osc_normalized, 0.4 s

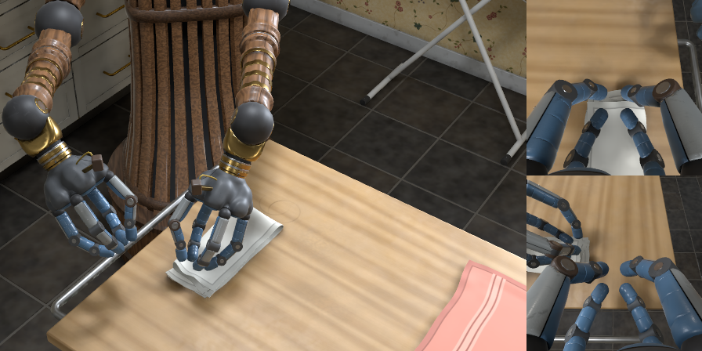R 1005 -239 989, 51 51 -69, 16 -85 -51, 30, tips 0 -25 179, 25 0 179, 0 25 179, -25 0 179. L 1003 -94 919, 45 -44 -77, -11 -89 45, 34, tips 0 27 178, 27 0 178, 0 -27 178, -27 0 179. Camera 2173 -187 2167, -74 14 -66, 16 99 2

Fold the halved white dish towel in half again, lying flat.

[0.000, -0.001, 0.000, 0.000, 0.000, 0.000, 0.69, 0.000, 0.000, 0.000, 0.000, 0.000, 0.000, 0.000, 0.000, 0.000, 0.000, 0.000, 0.000, -0.014, 0.001, 0.206, -0.020, -0.026, -0.002, 0.65, 0.000, 0.000, 0.000, 0.000, 0.000, 0.000, 0.000, 0.000, 0.000, 0.000, 0.000, 0.000]
